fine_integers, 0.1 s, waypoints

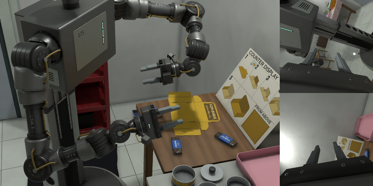R 546 -97 333, 75 62 20, 33 -10 -94, 44. L 276 170 261, -82 -55 -17, 9 18 -98, 61. Camera 910 -1063 1142, -38 72 -57, 88 47 1
54645,-9725,33281,-13768,4192,-9712,4403,27557,17048,26077,-8543,-18057,14410,6100

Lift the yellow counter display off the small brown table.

55161,-4196,32467,-12839,5892,-9715,4403,27204,20498,24530,-4119,-17981,14245,5499
